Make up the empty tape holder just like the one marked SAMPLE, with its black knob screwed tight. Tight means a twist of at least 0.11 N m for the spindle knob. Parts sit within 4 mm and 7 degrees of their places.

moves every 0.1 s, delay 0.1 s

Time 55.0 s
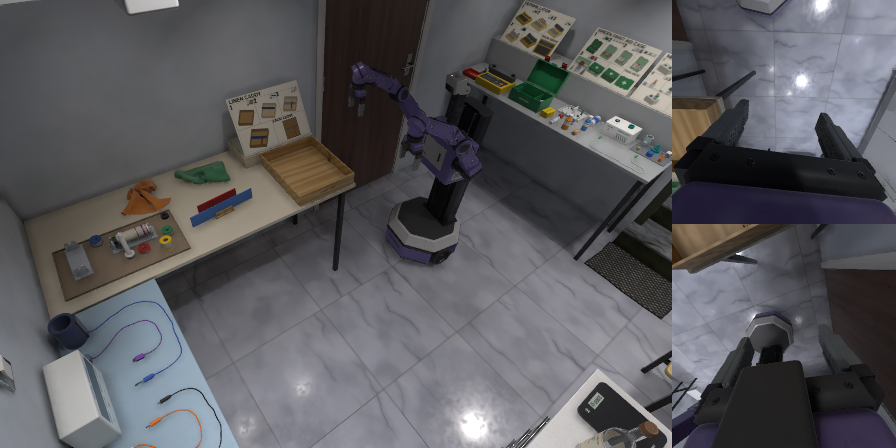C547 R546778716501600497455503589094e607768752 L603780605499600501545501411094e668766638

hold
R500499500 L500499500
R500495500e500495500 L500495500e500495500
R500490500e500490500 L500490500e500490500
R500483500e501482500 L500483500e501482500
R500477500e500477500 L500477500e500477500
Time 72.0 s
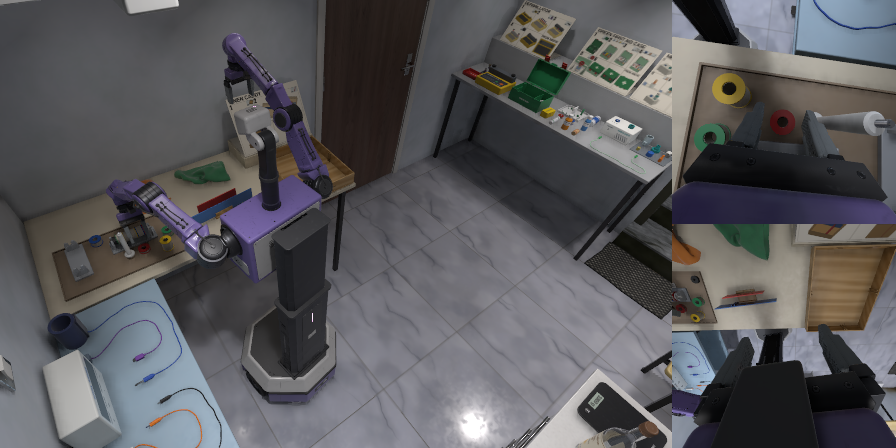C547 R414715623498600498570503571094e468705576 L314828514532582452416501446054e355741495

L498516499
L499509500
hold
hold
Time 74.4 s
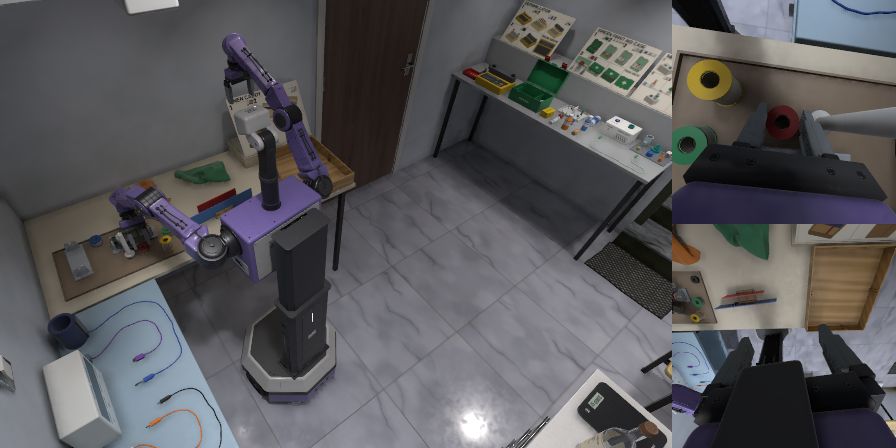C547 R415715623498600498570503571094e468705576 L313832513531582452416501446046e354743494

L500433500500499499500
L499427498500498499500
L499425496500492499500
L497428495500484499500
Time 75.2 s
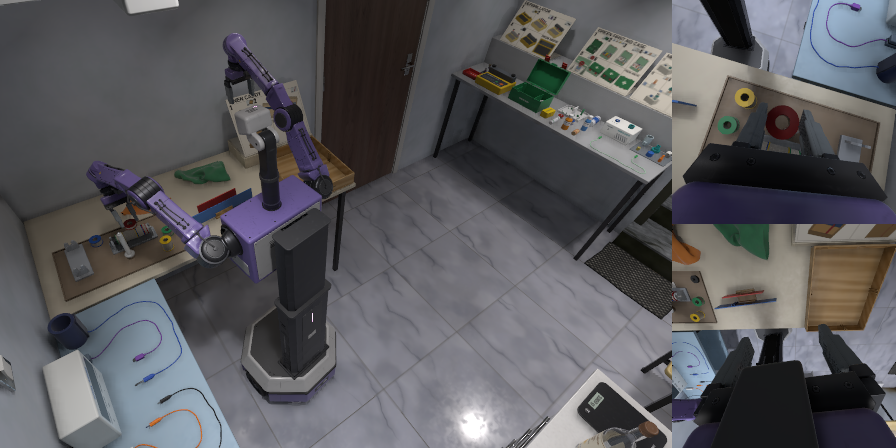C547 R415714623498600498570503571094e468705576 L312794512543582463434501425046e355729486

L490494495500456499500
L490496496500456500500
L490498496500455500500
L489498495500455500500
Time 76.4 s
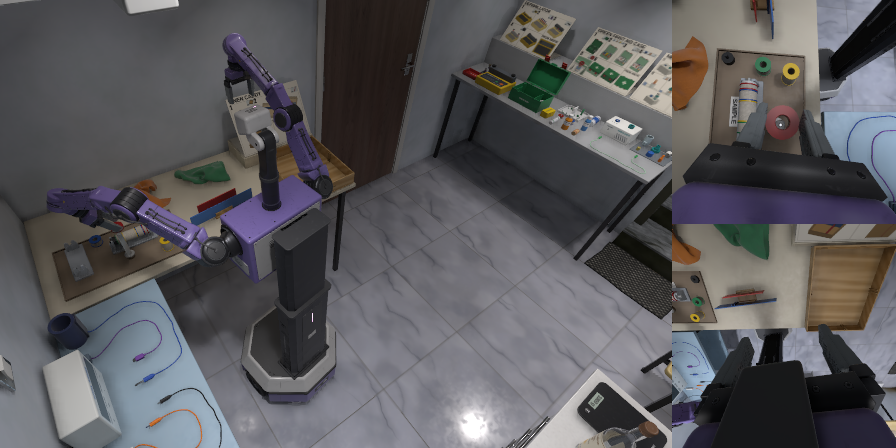C547 R415714623498600498570503571094e468705576 L304795508550582530550501414046e352723468

L499507500500497501500
hold
hold
hold
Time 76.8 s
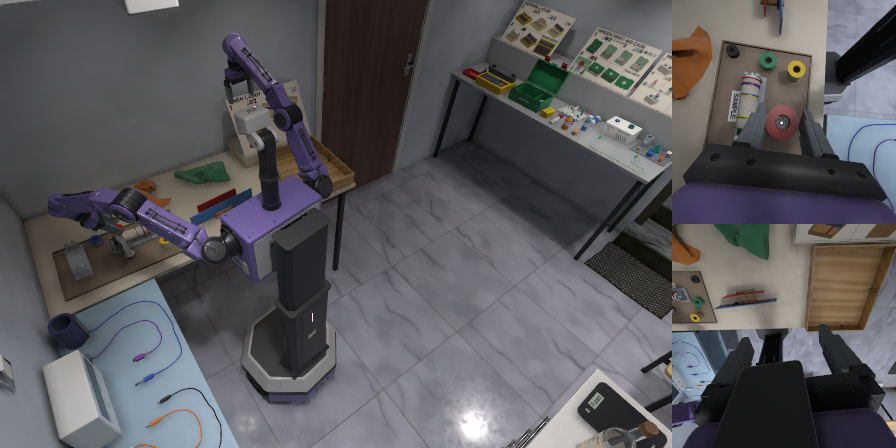C547 R415715623498600498570503571094e468705576 L304798508548582532554501416046e352723468

hold
L500505500
L499510500
L499517500
L499520500
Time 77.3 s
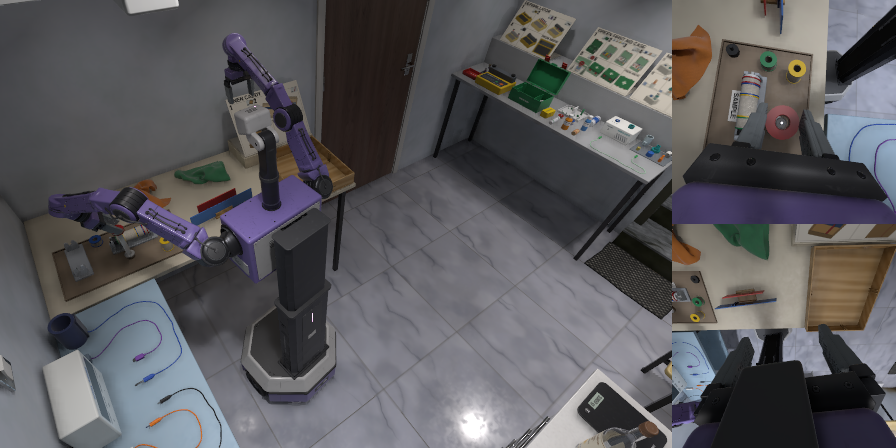C547 R415715623498600498570503571094e468705576 L304799508548582532554501416046e351724469

L499523500
L500526500
L501536500
L501547500
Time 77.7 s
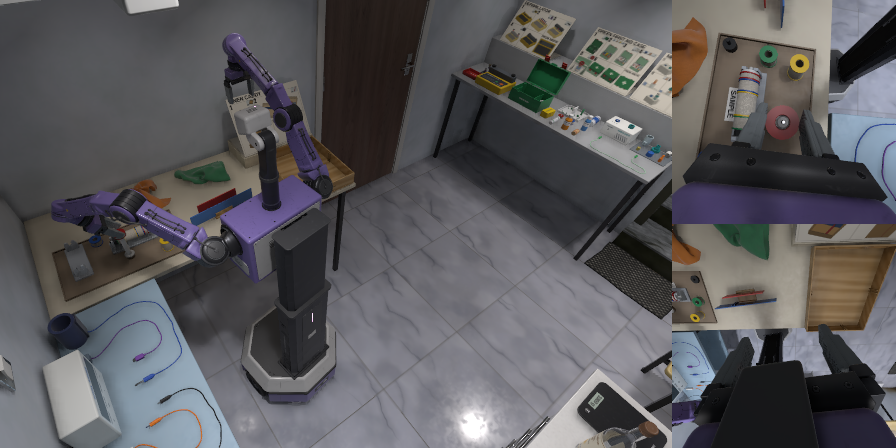C547 R415714623498600498570503571094e468705576 L304806508548582532554501416046e350727470

L501555499
L500557499
L500551499
L501542499
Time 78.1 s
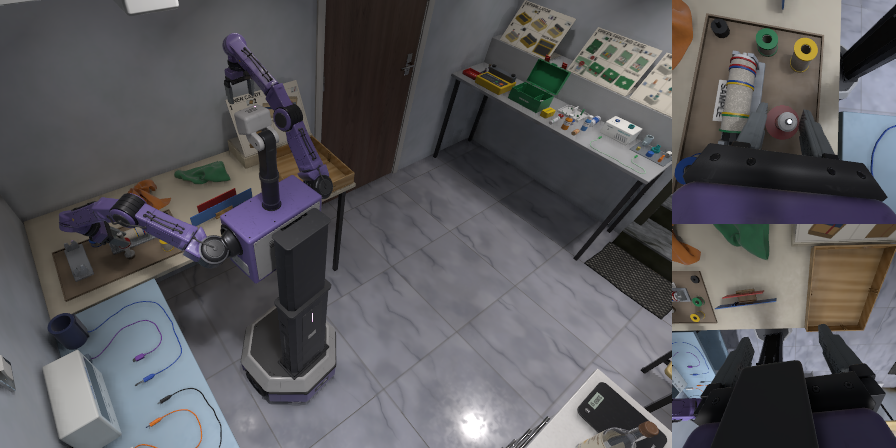C547 R415715623498600498570503571094e468705576 L304822508548582531553501416046e346736472

L501530499
L500519499
L500511499
L500505500500500500515
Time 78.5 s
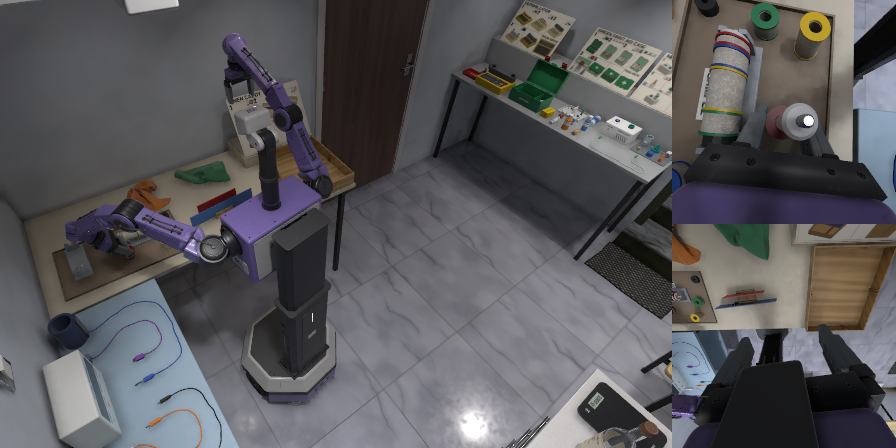C547 R415714623498600498570503571094e468705576 L304832508548582532554501416046e345740473

L500502500500500500511
hold
hold
hold
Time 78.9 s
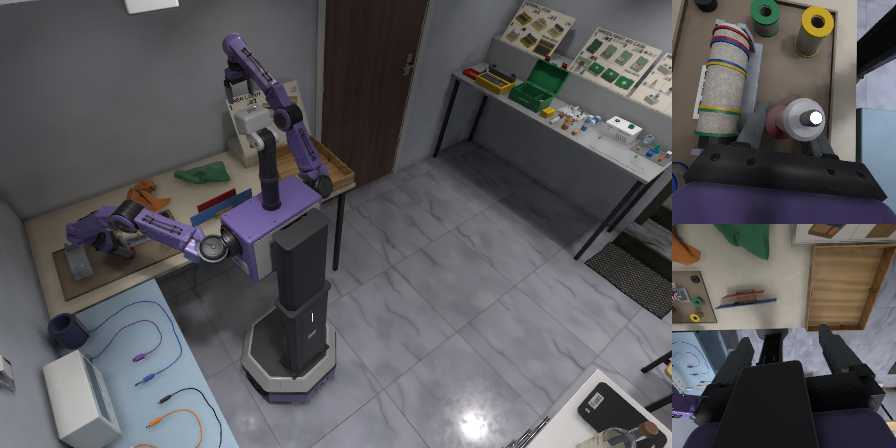C547 R415715623498600498570503571094e468705576 L304833508548582532554501416046e345741473

hold
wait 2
L500499499
L498494498
L494487496
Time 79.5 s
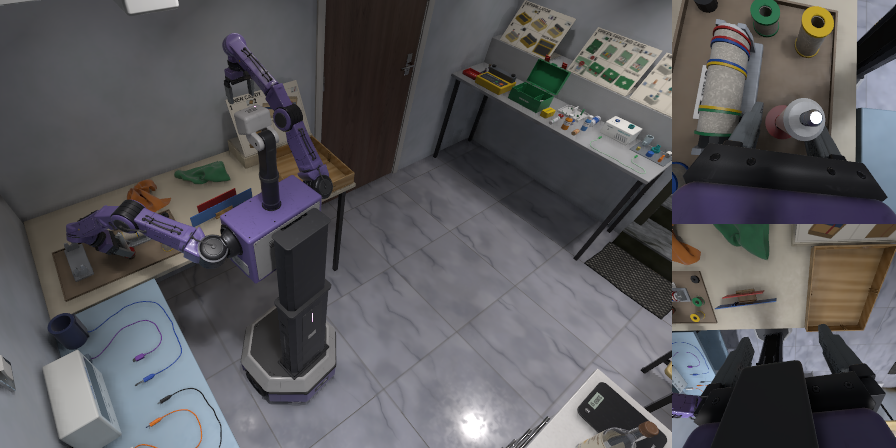C547 R415715623498600498570503571094e468705576 L304833508548582532554501416057e345741473

L486474492500498500500
L477463490500494500500
L466456492500487500500
L458457496500479500500
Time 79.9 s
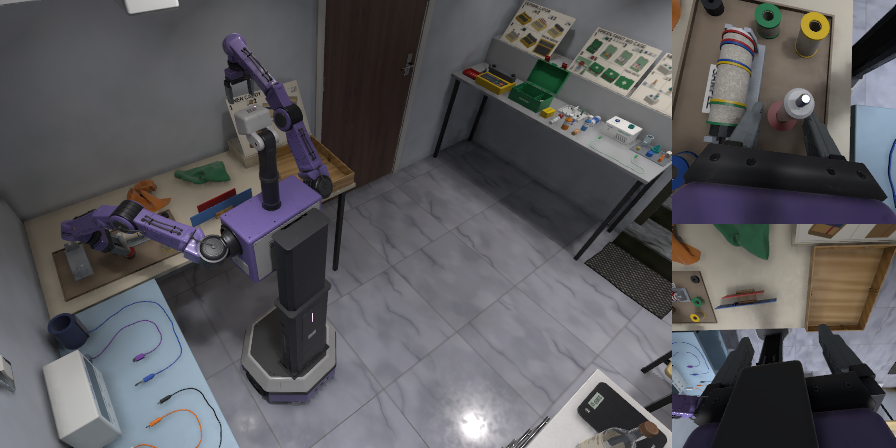C547 R415715623498600498570503571094e468705576 L299825506547582533556501417057e344739469

L456469505500471500500
L457483512500464499500
L459496518500460500500e499505502
L461502522501459500500
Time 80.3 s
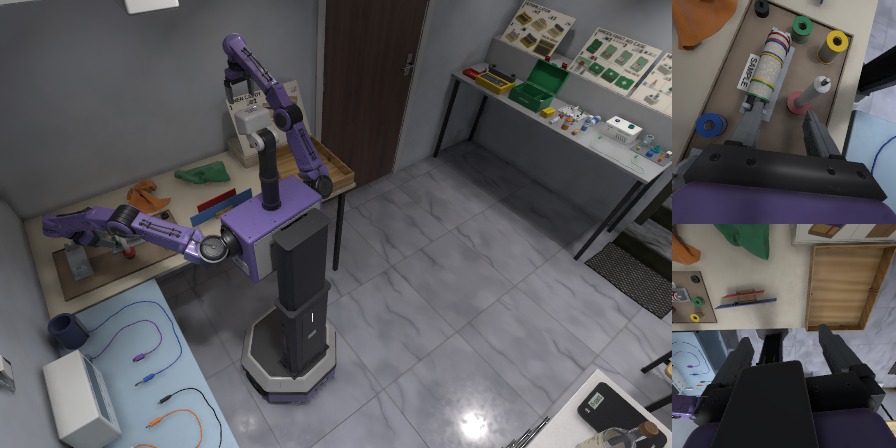C547 R415714623498600498570503571094e468705576 L287816508535582545578501437057e343742467

L463507524501458500500
L464509524501458500500
L464511524500457501500
L464512522500457501500
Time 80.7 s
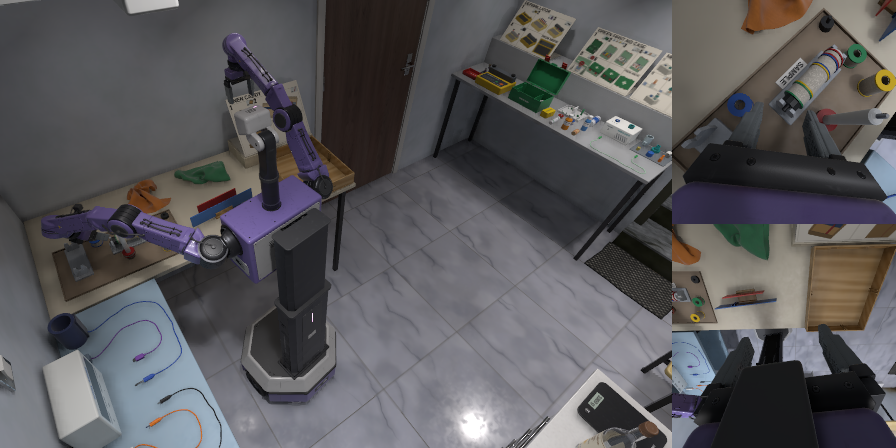C547 R415714623498600498570503571094e468705576 L276817516514582556597500476057e344742470

L464513521500458501500
L466514520500459501500
L469516518500463501500
L473517516500468501500
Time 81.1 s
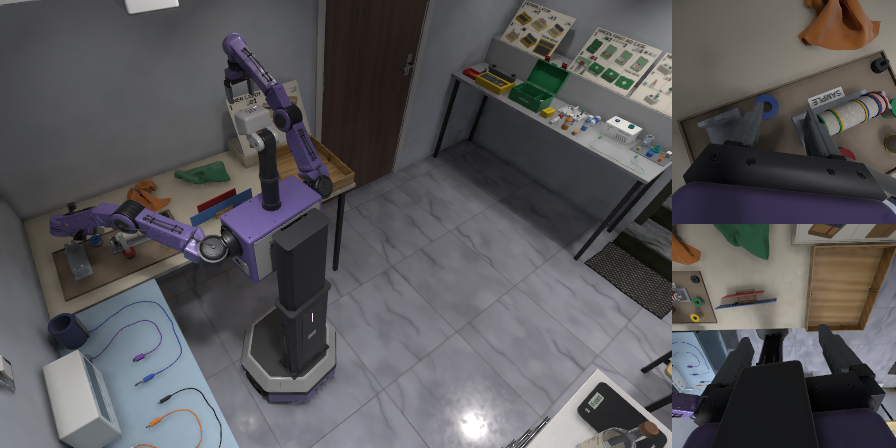C547 R415714623498600498570503571094e468705576 L265821523489582557598500519057e345742475

L480518512500476501500
L486518508499483501500
L493516504
L497512502
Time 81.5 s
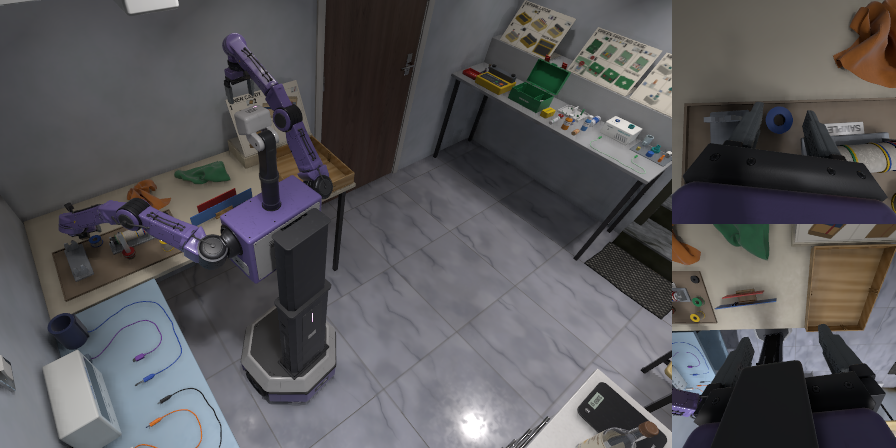C547 R415715623498600498570503571094e468705576 L258826527475582552590501543057e346746480

L499507500500497500500
hold
hold
hold
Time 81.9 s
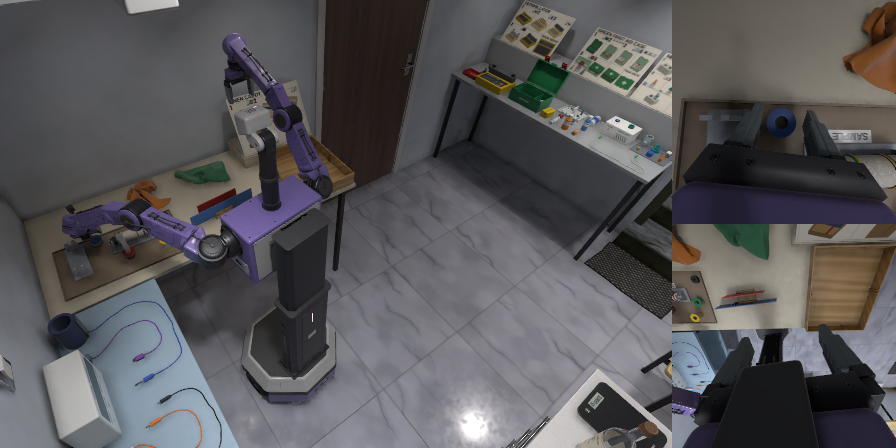C547 R415715623498600498570503571094e468705576 L258829527473582551589501546057e346747480

L500506500
L499512501
L499519501
L498523500
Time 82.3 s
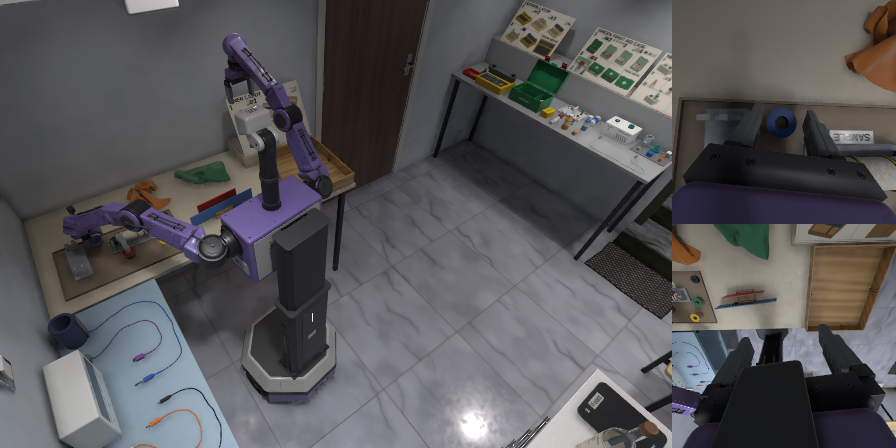C547 R415714623498600498570503571094e468705576 L258831527473582550589501546057e345749480

L499524500
L500522500
L501518500
L501512500
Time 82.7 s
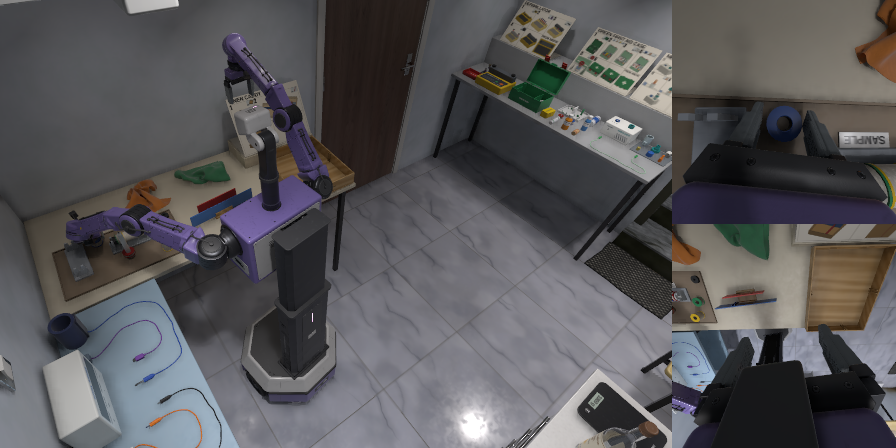C547 R415715623498600498570503571094e468705576 L257838527473582551588501547057e344754480

L502508500
hold
hold
L500500500
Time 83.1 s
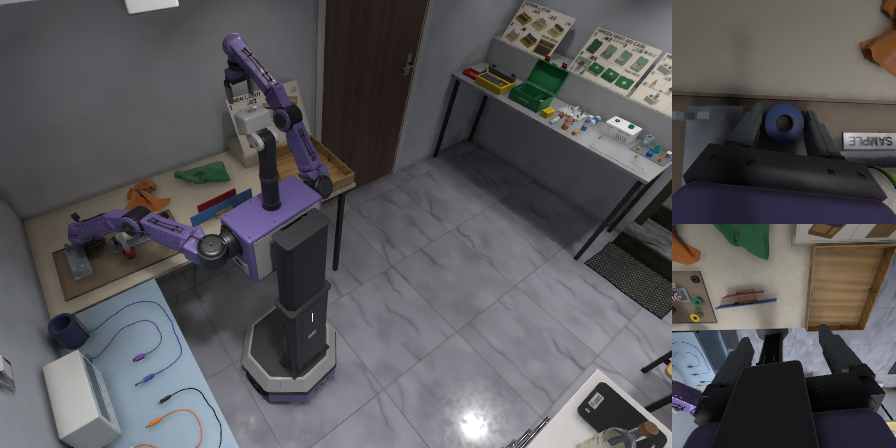C547 R415715623498600498570503571094e468705576 L258840527473582551589501547057e344755480

hold
L500500500500500500479
hold
hold
hold
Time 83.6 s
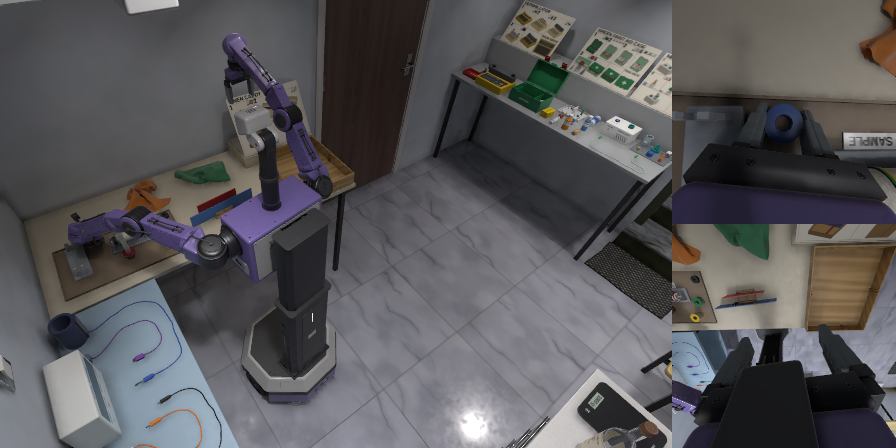C547 R415715623498600498570503571094e468705576 L258840527473582551589501547046e344755480

L501496500500501500500e501497503
L502490500
L505480499500504500500
L509469497500509500500
L515462494500515500500
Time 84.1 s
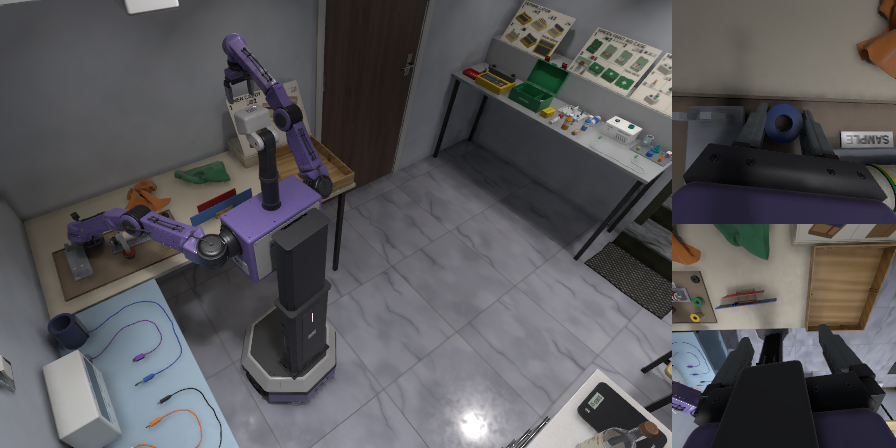C547 R414715623498600498570503571094e468705576 L258837527474582551589501545046e345751481

L520459492500520500500
L525461492500524500500
L527463492500526500500
L529464492500527499500
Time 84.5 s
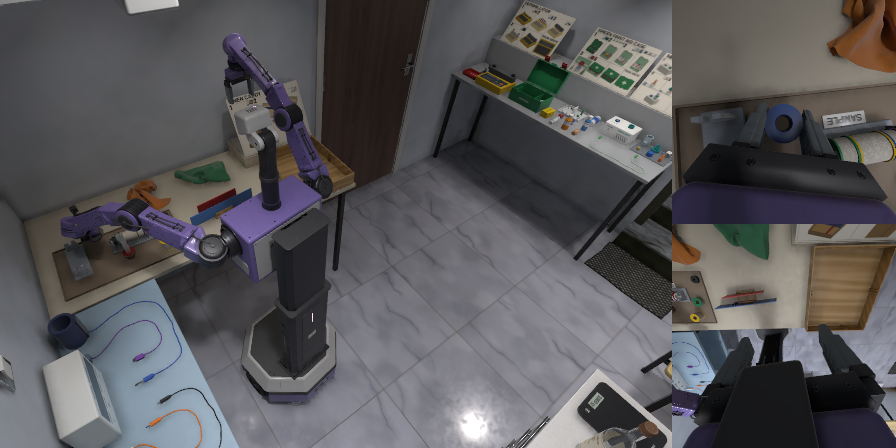C547 R415715623498600498570503571094e468705576 L264825525484582555597502526046e346741476

L529465492500527499500
L529465491500528499500
L529464491500528499500
L528463491500528500500e505484491
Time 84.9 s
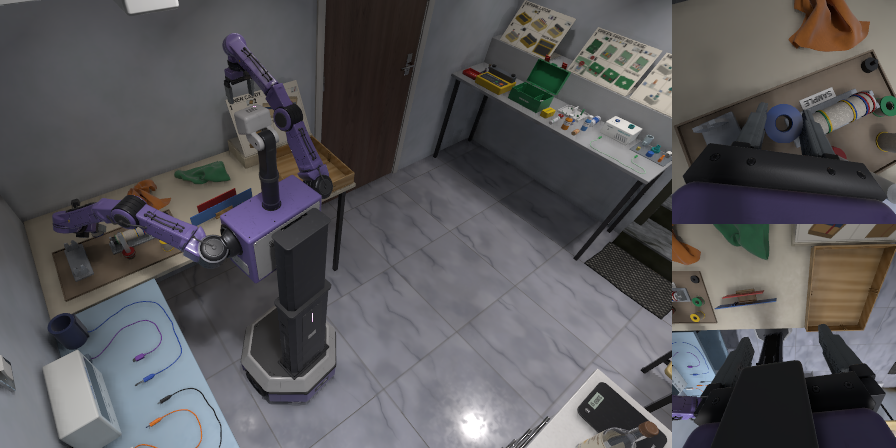C547 R415715623498600498570503571094e468705576 L273815522500582558600501498046e347734472

L528461491500527500500
L528462490500527500500
L529463488500527499500
L533466485499526499500
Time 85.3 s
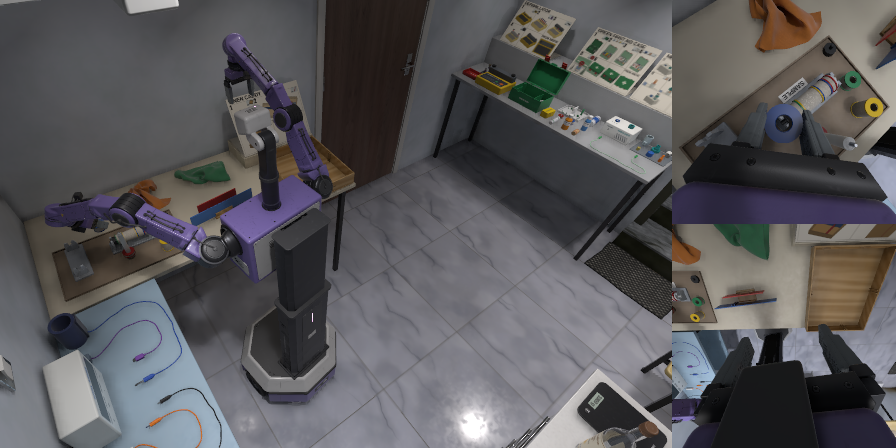C547 R415715623498600498570503571094e468705576 L282803519516582555596502471046e349729469

L538470482500523499500
L543477481500518499500
L547487481500512500500
L543499483
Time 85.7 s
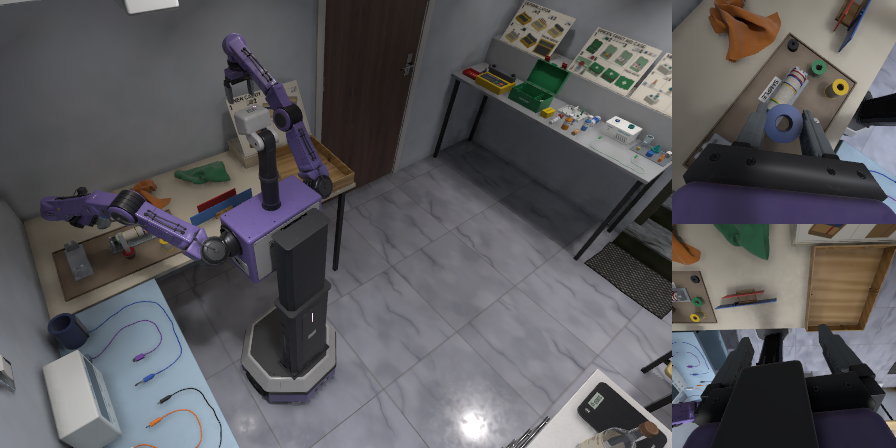C547 R414715623498600498570503571094e468705576 L292795513528582551586502450046e353720465

L533510487
L521515492e508490500
L511515496
L505511498
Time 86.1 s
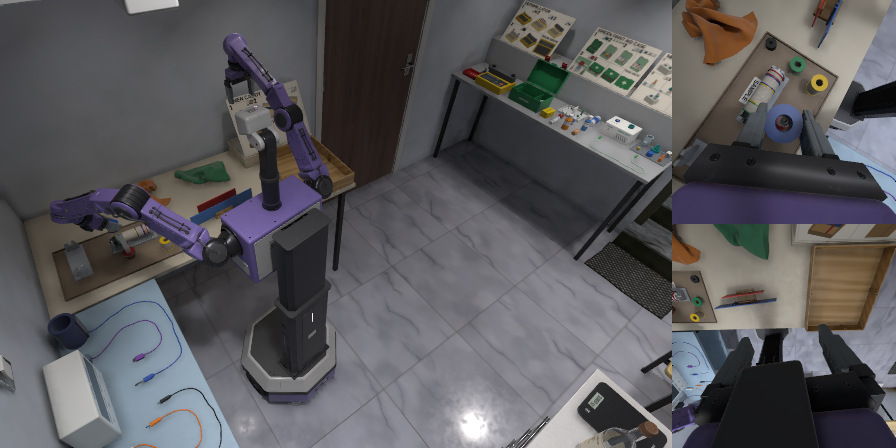C547 R415714623498600498570503571094e468705576 L302797509530582549584502446046e358714463

hold
hold
hold
L500500500
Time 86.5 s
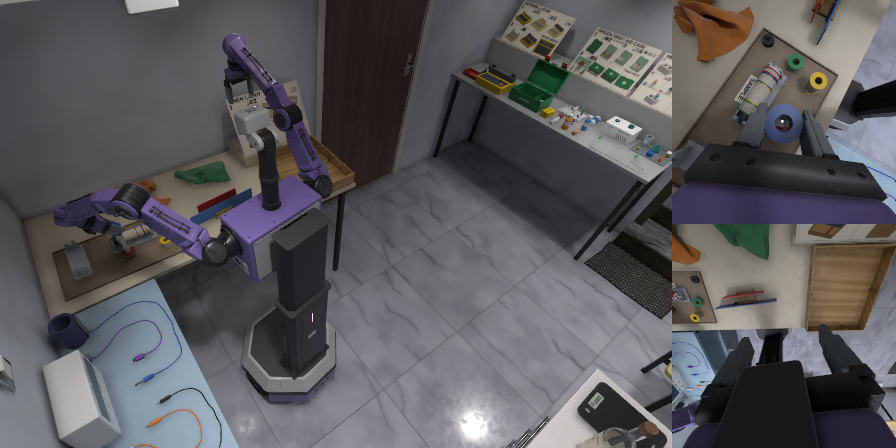C547 R415715623498600498570503571094e468705576 L303799509530582549584501446046e358714464

hold
hold
hold
L501505501
L502510502
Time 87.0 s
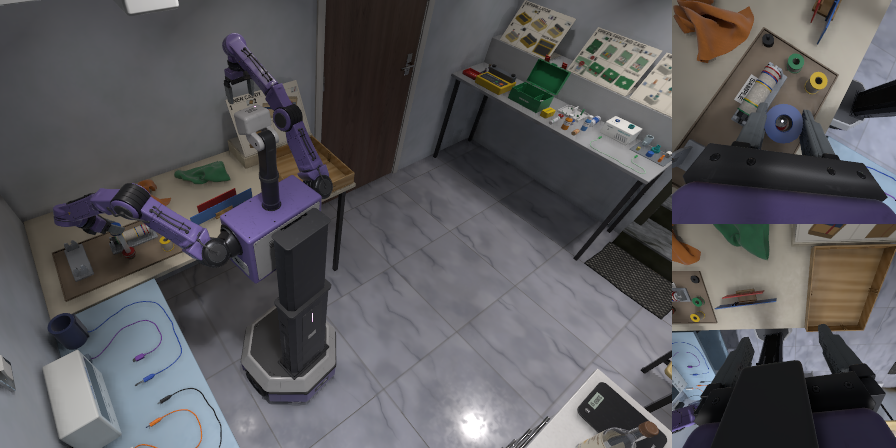C547 R415715623498600498570503571094e468705576 L303799509530582549584501446046e357714464

L501516502
L500519501
L499521500
L500523500
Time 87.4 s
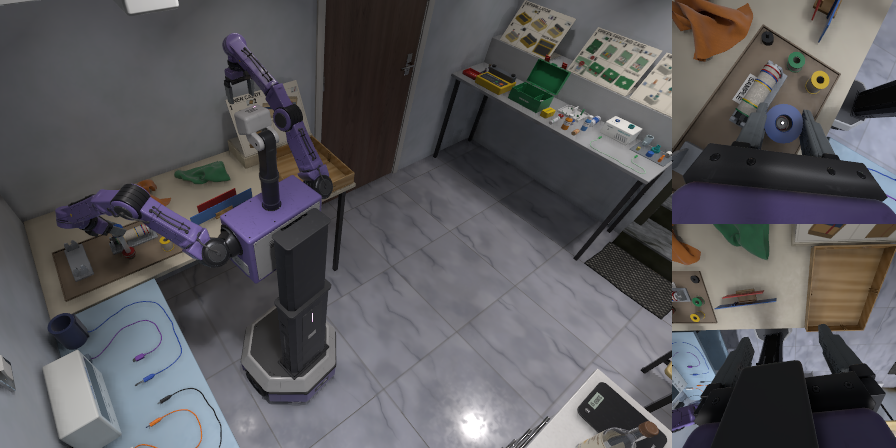C547 R415715623498600498570503571094e468705576 L303804510530582549584501446046e356717465

L500530500
L500538500
L501547500
L501552500
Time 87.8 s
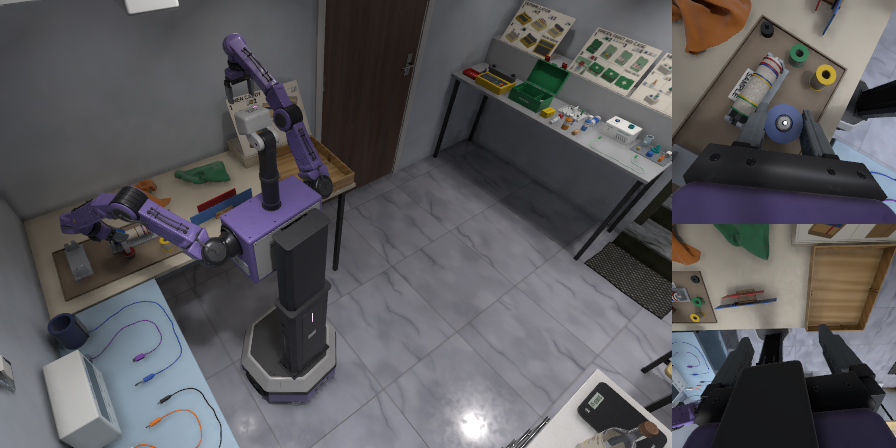C547 R415714623498600498570503571094e468705576 L303813510530582549584501446046e352721466

L501549499e486526508
L500540499
L499528499
L499517500
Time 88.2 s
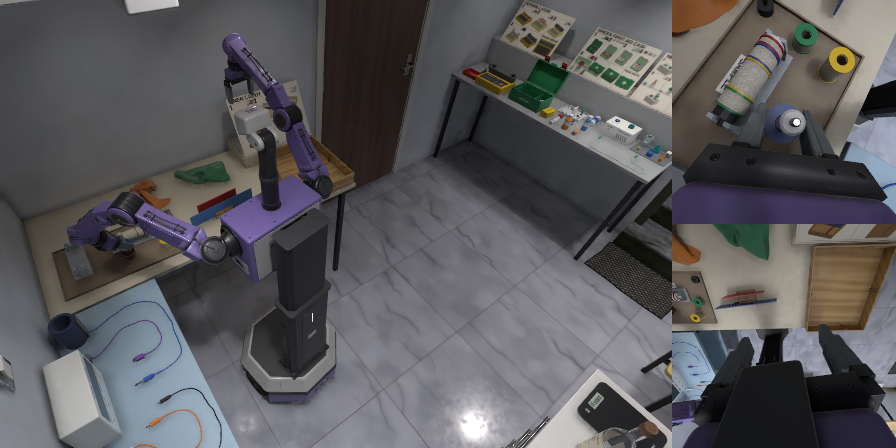C547 R414714623498600498570503571094e468705576 L303828510530582549584501446046e349729468

L500510500
L500504500500500500514
L500502500500500500511
hold
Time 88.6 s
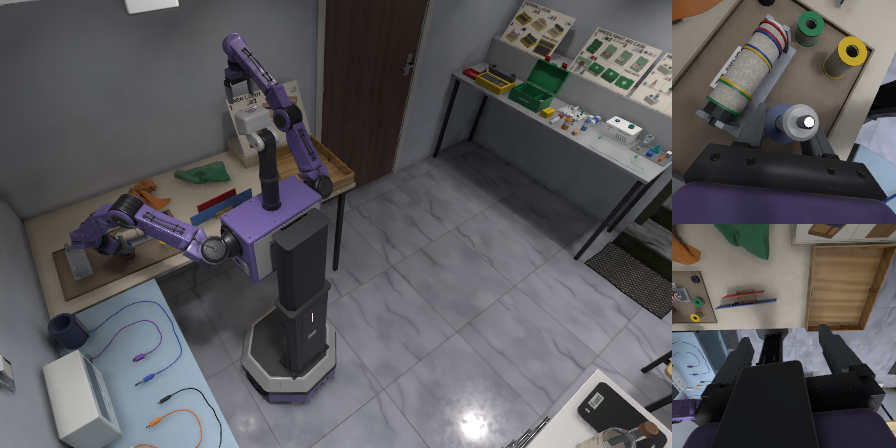C547 R415714623498600498570503571094e468705576 L303831510530582549584501446060e348730468

hold
L500499500
L501494501
L501485502
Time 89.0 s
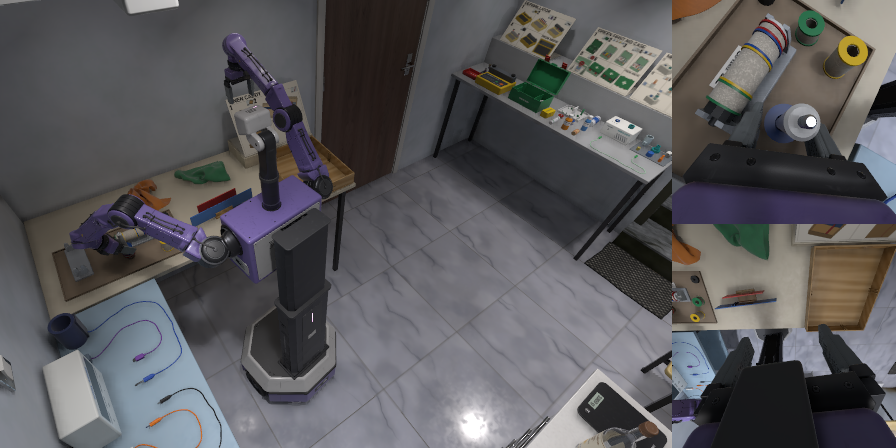C547 R415715623498600498570503571094e468705576 L303831510530582549584501446057e348730468

L501469502
L502452502
L503438502
L508433503
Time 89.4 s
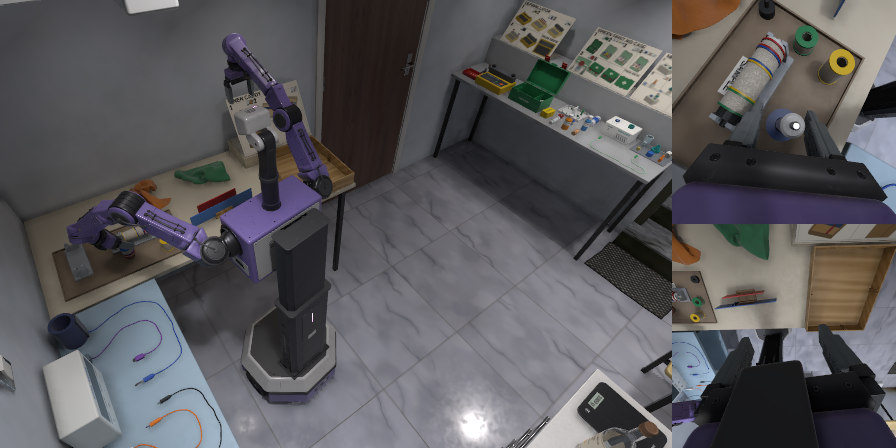C547 R414715623498600498570503571094e468705576 L303819510530582549584502446057e352723467

L519442507500502499500e527463498
L532457512500503499500
L546480518500504499500
L555501522500504500500
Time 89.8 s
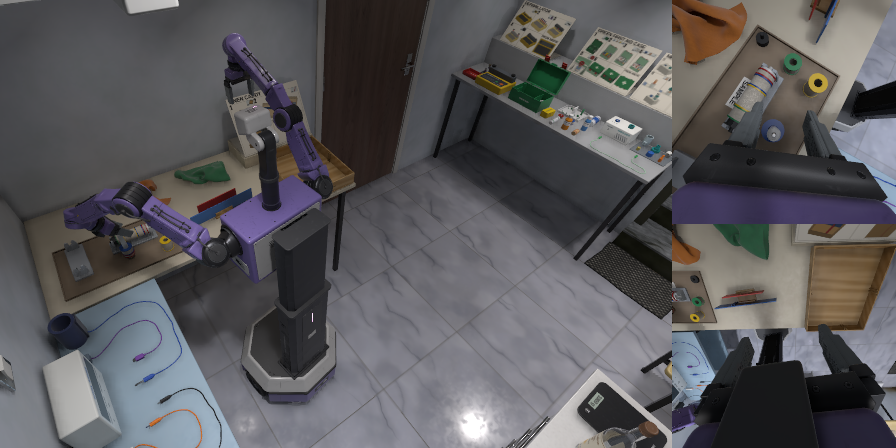C547 R415715623498600498570503571094e468705576 L311804513531582549583501445057e360712466

L560519523500504500500
L559531523500504500500
L554536521500504499500
L547537519500504499500
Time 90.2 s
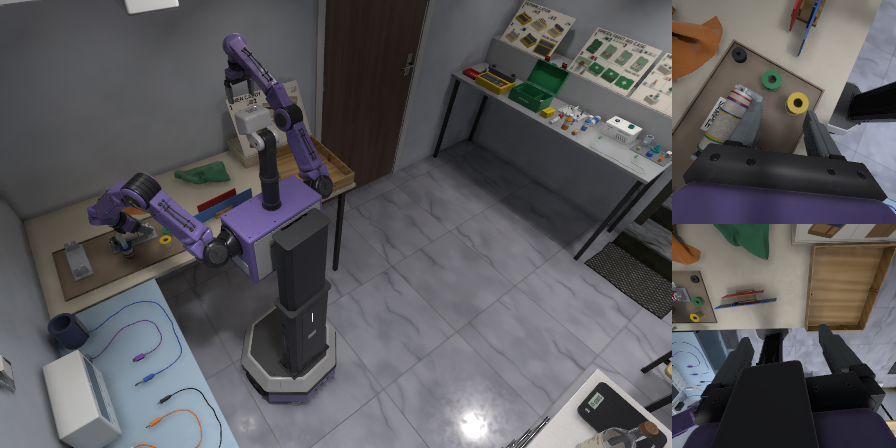C547 R415715623498600498570503571094e468705576 L329811520533582547581502441057e366707470

L535534514
L525529509e497506512
L515521504500501500500
L508514501
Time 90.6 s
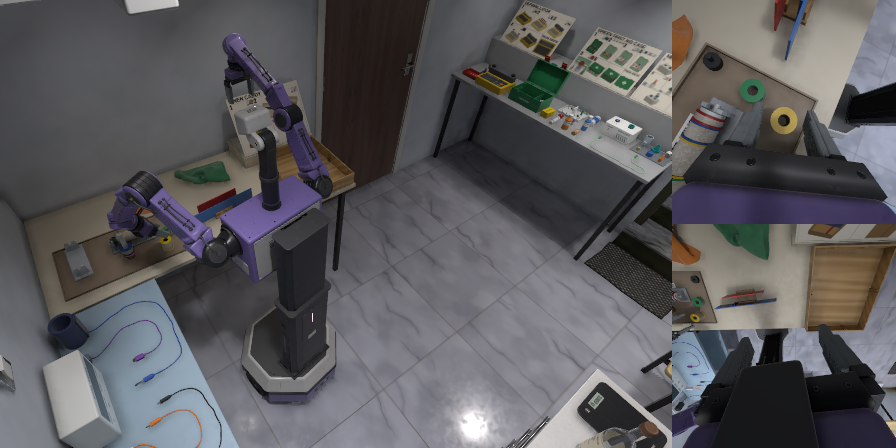C547 R415715623498600498570503571094e468705576 L338821523534582546579501439057e365709473

L504508500
hold
hold
hold
